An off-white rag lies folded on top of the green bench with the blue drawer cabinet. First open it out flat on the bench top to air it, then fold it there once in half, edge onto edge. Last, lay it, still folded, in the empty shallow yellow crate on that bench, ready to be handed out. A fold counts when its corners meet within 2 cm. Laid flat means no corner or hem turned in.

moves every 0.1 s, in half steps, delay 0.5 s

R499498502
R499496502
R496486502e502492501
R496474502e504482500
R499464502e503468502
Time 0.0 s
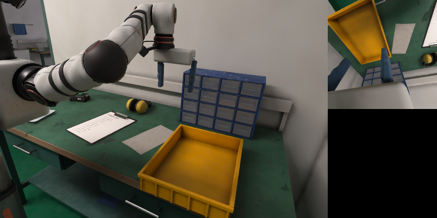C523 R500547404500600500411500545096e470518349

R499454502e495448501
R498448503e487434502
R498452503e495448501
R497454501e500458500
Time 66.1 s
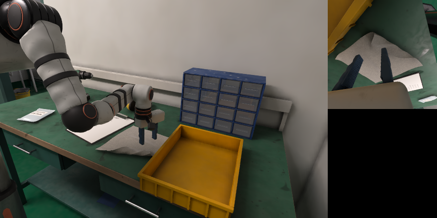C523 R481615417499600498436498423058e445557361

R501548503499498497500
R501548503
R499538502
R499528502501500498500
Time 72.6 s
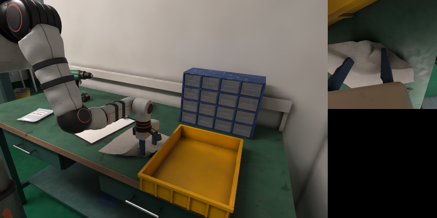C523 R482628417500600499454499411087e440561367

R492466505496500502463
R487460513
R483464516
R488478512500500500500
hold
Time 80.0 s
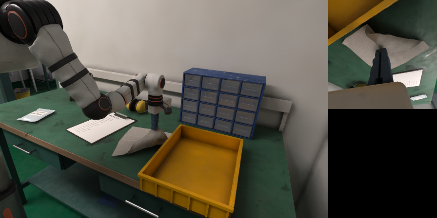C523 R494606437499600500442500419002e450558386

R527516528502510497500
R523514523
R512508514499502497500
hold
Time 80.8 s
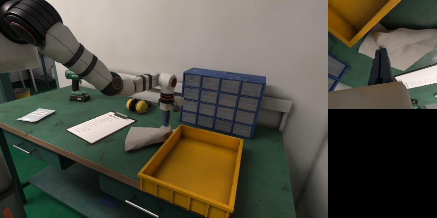C523 R506610453499600499428499430002e454547411

R498498499
R497498498
hold
hold
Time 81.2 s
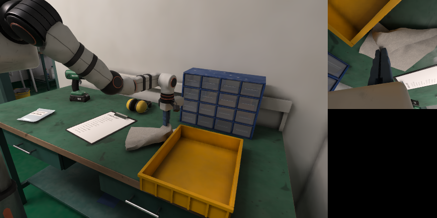C523 R506610453500600499428500431002e454547411

hold
R506506506
R514514511
R515516514
R511516513504500498500
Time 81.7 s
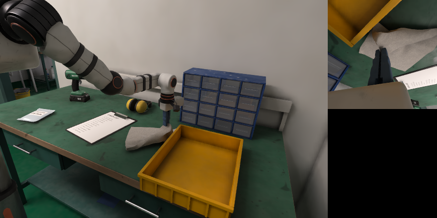C523 R506610453500600499428500431002e454547411

R511520513507500492500
R512528512510500487500
R513536513515500483500
R512538514518500483500
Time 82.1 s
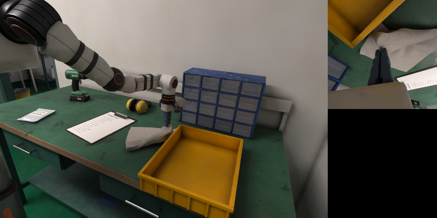C523 R509612454499600499428499431002e456541416

R506524509512502488500
hold
hold
hold
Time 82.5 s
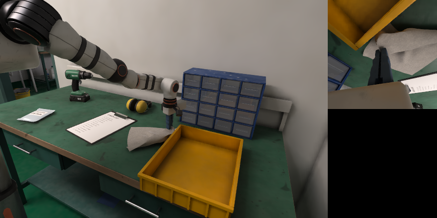C523 R512619457507600506428509431002e456539419

hold
hold
hold
hold
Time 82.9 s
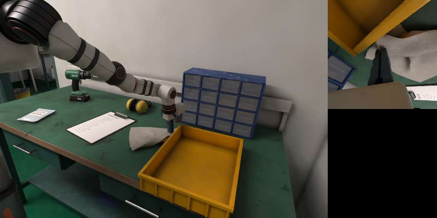C523 R513623459512599511429516432002e455540418

R503486514504510498500
R508476529509524496500
R512482538518540494500
R514494543527548491500
R513508541532538486500
R509516531528522484500
R503512518518510490500
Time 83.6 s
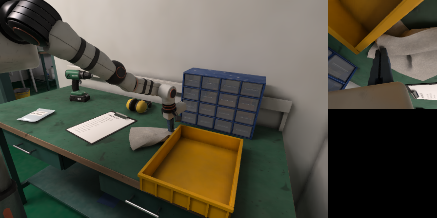C523 R514620462514598513423519439002e455539419

R499504506
hold
hold
R496492495
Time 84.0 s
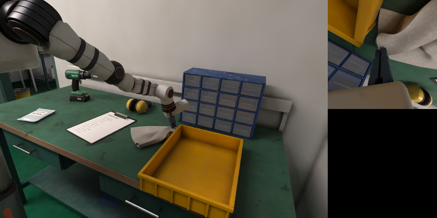C523 R518622471528592529412537469002e453541419

R493484489
R489480484500498500500
R487476483500496500500
R486470477497492501500
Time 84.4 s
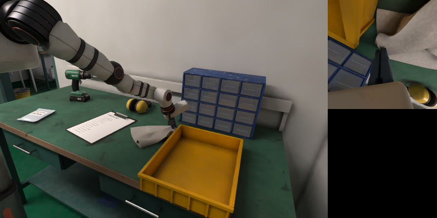C523 R518622471529591530412538470002e453540420

R483464471493486500500
R475460464492478502500
R470458456488472504500
R466460444485464505500
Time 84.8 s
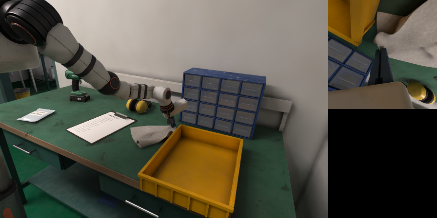C523 R516618469529591530413538469002e450550411

R462464435482456506500
R457474427480452506500
R456484422477448507500
R457496420477446507500
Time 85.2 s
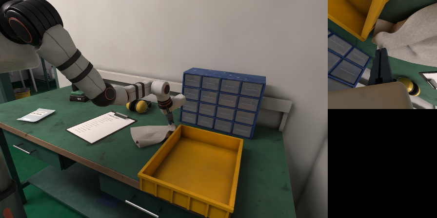C523 R511610461524593528419535454002e449556399

R460506420477448507500
R463516419479450508500
R464522420479454508500
R466528421482460506500
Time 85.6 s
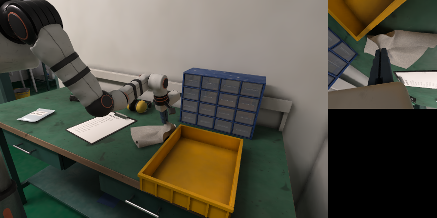C523 R503604445513597521440524424002e451557383

R466532421485466505500
R465534423489478503500
R466532428495488501500
R478520456
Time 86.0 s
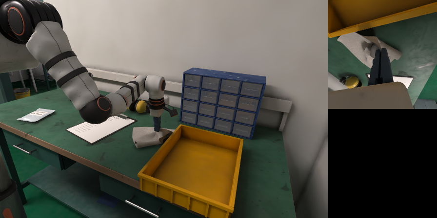C523 R495607428503600508472509404002e453554368

hold
hold
R501500503
hold
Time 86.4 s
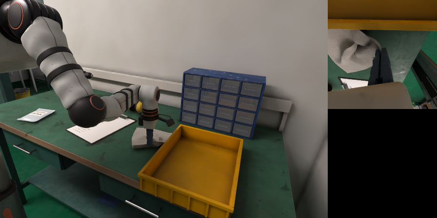C523 R488614411501600501489501401002e454547352

hold
hold
R496514476498480499500
R493530454497460501500
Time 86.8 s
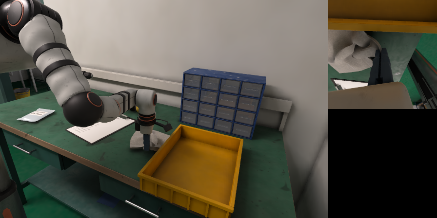C523 R487615409500600501490501401002e454546350

R495538450499460502500
R498538461500470500500
R498522480498482499500
R498506496
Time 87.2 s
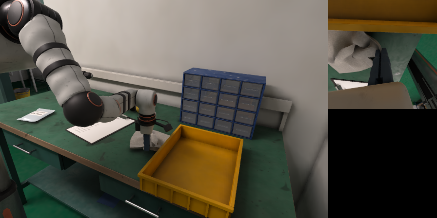C523 R487617407500600500496501400002e454545349

R499500502
hold
hold
hold
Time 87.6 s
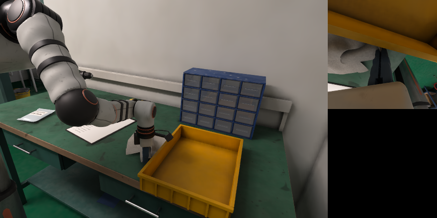C523 R486624398500600500519500402002e452543345

R500500504
hold
hold
hold
R499498502500500500526
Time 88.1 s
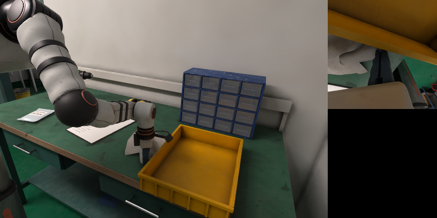C523 R486624398500600499519499402002e452543345

hold
R499500502
hold
R496494502
R491464511497508501500
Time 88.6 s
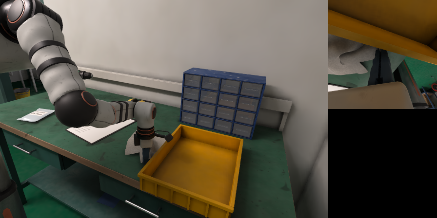C523 R486624399500600499519499402002e452544346

R483436525496516502505
R471438548500520504500
R462456566501522505514
R463472573501522505500
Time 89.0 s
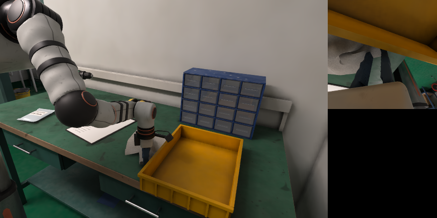C523 R487624399500600500519500402028e452544346

R467486574502520504511
R467496574502518504500
R466502575500518504511
R463508585500522504500
